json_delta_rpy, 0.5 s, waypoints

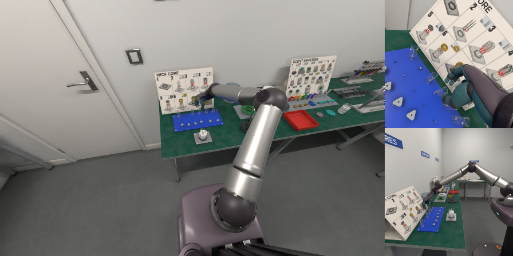R 714 -18 864, -1 0 -100, 90 44 0, 32, tips 15 23 124, 24 70 126, 6 71 126, -10 41 66, -21 39 59. Base. Head -9 52. Camera 18 142 1516, 61 -9 -79, -15 -99 0

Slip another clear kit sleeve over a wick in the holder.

{"arm": {"position": {"x": -0.1, "y": 0.0, "z": -15.8}, "rotation": {"roll": -0.1, "pitch": -0.1, "yaw": 0.0}, "thumb": {"thumb_x": 0.2, "thumb_y": 0.5, "thumb_z": 0.0}, "index": {"index_x": 0.0, "index_y": -0.1, "index_z": 0.0}, "middle": {"middle_x": 0.0, "middle_y": 0.1, "middle_z": 0.0}, "ring": {"ring_x": 0.0, "ring_y": 0.0, "ring_z": 0.1}, "little": {"little_x": -0.6, "little_y": 0.1, "little_z": 0.0}}, "base": {"forward": 0.0, "left": -0.6, "turn_left": 0.1}, "head": {"pan": 0.6, "tilt": -0.1}}
